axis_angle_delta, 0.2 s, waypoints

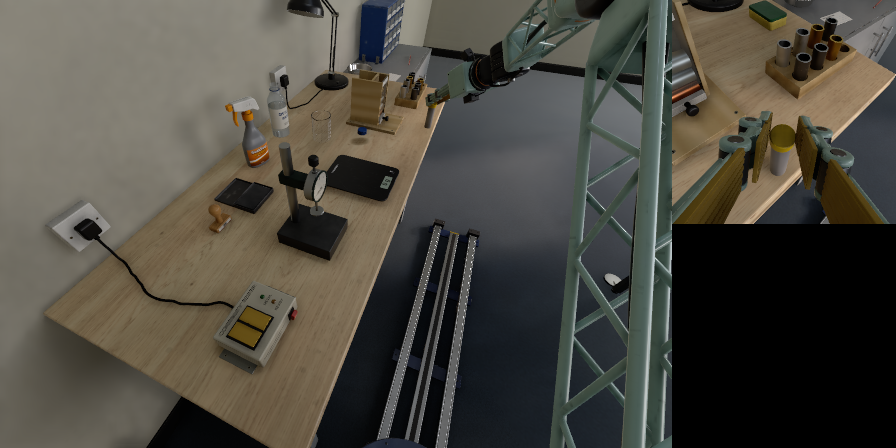R 1162 319 116, 58 50 -64, 65 -76 0, 29. Base. Camera 52 241 607, 61 26 -75, 40 -92 0

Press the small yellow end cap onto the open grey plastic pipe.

position: 0.2 0.1 -0.5; rotation: -0.66 0.75 -0.10 5.8; gripper: 0.0
base: -0.1 0.0 0.0
